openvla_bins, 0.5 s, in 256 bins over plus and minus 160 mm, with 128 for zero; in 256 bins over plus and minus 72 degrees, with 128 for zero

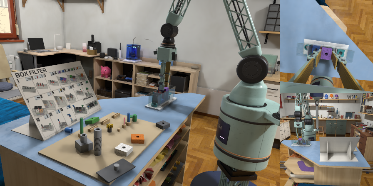R 153 -49 1385, -7 95 29, 50 -22 84, 46. Base. Camera 465, 6 -96 -29

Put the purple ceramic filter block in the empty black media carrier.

128 131 129 128 128 128 49 128 128 128
